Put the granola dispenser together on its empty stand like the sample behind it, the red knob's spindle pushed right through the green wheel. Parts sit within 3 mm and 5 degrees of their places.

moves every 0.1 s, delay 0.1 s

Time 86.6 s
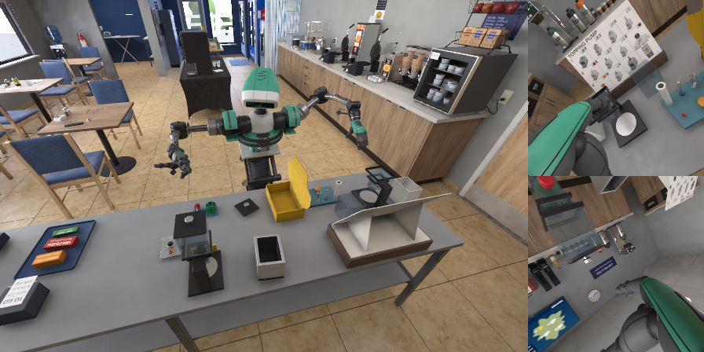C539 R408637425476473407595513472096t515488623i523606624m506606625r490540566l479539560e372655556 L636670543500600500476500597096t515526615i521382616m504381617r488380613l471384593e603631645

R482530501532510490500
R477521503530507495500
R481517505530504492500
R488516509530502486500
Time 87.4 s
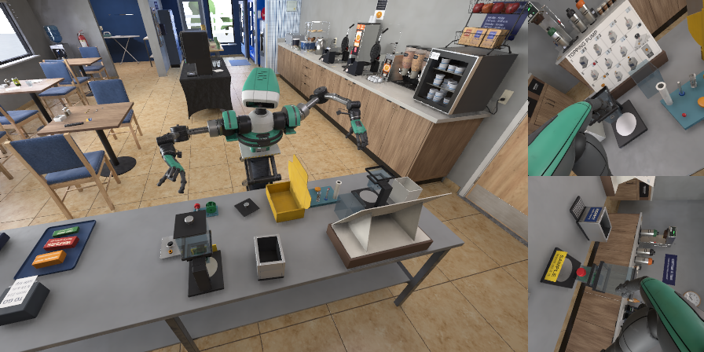C539 R400661431474566430594500465096t515488623i523606624m506606625r490540566l479539560e375656547 L636670543500600500476500597096t515526615i521382616m504381617r488380613l471384593e603631646

R518493528524488481500e508499483
R518487529521486482500
R516483530519484484500
R514481531516483485500
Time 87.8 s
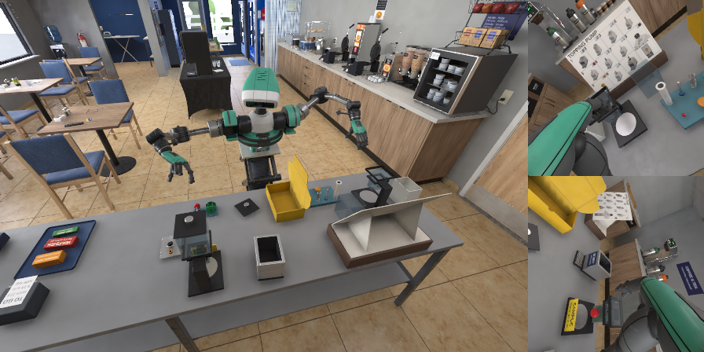C539 R409659443505589454596484479096t515488623i523606624m506606625r490540566l479539560e378655541 L636670543500600500476500597096t515526615i521382616m504381617r488380613l471384593e603631646

R511480530513483486500
R508479528511483487500
R505480526509483489500
R502482524507485491500
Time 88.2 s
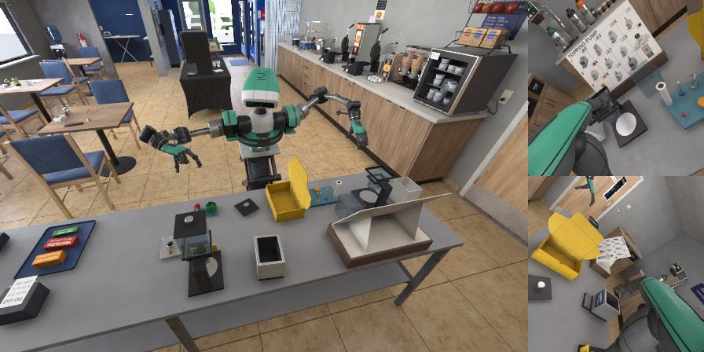C539 R415650457532592476594466498096t515488623i523606624m506606625r490540566l479539560e381654536 L636670543500600500476500597096t515526615i521382616m504381617r488380613l471384593e603631646

R501485521506486492500
R499487519505488493500
R499489515503490495500
R498491512502492496500
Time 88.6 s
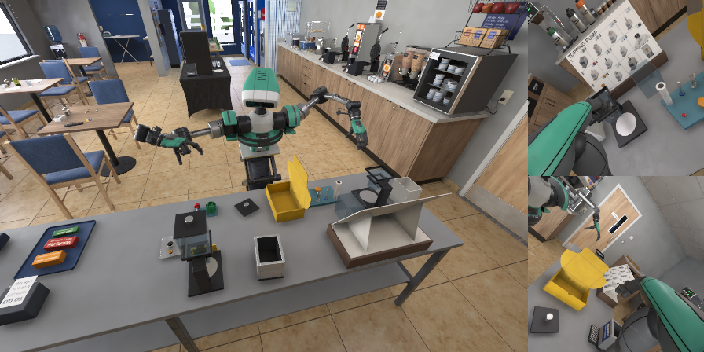C539 R416643466547588491588455513096t515488623i523606624m506606625r490540566l479539560e383654533 L636670543500600500476500597096t515526615i521382616m504381617r488380613l471384593e603631646

R498493509502493497500
R499495506501495498500
hold
R500499501
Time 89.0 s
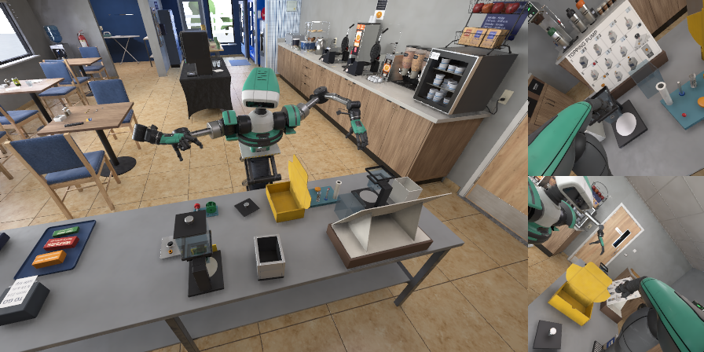C539 R415640471551586498584450521096t515488623i523606624m506606625r490540566l479539560e384653531 L636670543500600500476500597096t515526615i521382616m504381617r488380613l471384593e603631646

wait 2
R500500500
R500506500t500505501i500492501m500495500
R499517500t500510501i500486501m500489500e493503508
R499531500t500511501i501486501m500488500e489507514
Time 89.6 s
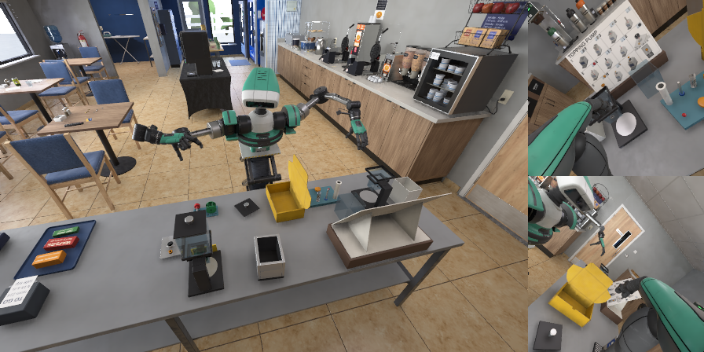C539 R415641471551586498584450521096t515489623i523603625m506605625r490540566l479539560e384653532 L636670543500600500476500597096t515526615i521382616m504381617r488380613l471384593e603631646

R499545499t500513500i501489500m500488500e487509519
R499557499t500512500i500489500m500488500e487511521
R499564501t500512500i500489500m500488500
R499568501t500513500i500489500m500488500
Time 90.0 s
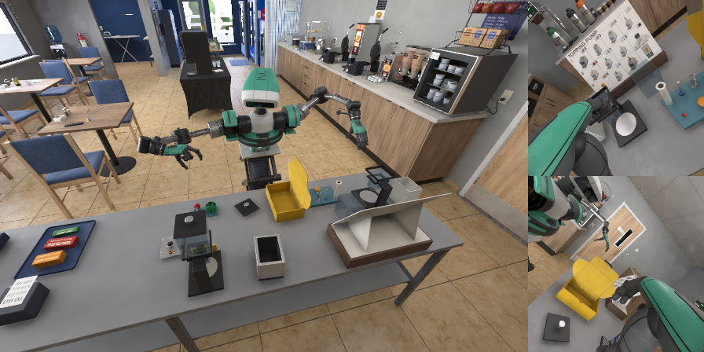C539 R415658470551586498584450521068t515505624i524586626m506589625r490540566l479539560e379657539 L636670543500600500476500597096t515526615i521382616m504381617r488380613l471384593e603631646

R499568500501501500500t500512500i500488500m500488500
R499567499t500510500i500487500m500488500
R499567499t500509500i500487500m500488500
R500564499t500509500i500494500m500488500
